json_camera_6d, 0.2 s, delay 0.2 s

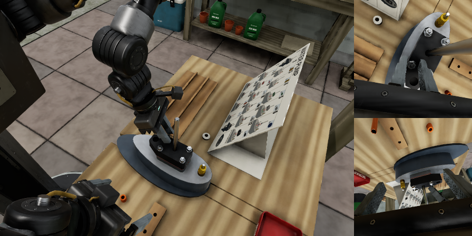R -110 175 465, 31 15 94, -80 -49 34, 110. L -27 48 631, 38 66 64, -25 74 -62, 22. Base. Camera 1468, 5 -63 -77
{"right": {"position": [-0.110, 0.175, 0.465], "rotation": [-0.514, 0.857, 0.029, -0.800, -0.491, 0.345], "gripper": 0.110}, "left": {"position": [-0.027, 0.048, 0.631], "rotation": [0.891, -0.074, -0.448, -0.249, 0.745, -0.619], "gripper": 0.022}, "base": [0.000, 0.000, 0.000]}

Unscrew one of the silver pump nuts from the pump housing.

{"right": {"position": [-0.110, 0.175, 0.465], "rotation": [-0.514, 0.857, 0.029, -0.800, -0.492, 0.345], "gripper": 0.110}, "left": {"position": [-0.027, 0.047, 0.632], "rotation": [0.767, 0.138, -0.627, -0.557, 0.629, -0.543], "gripper": 0.022}, "base": [0.000, 0.000, 0.000]}
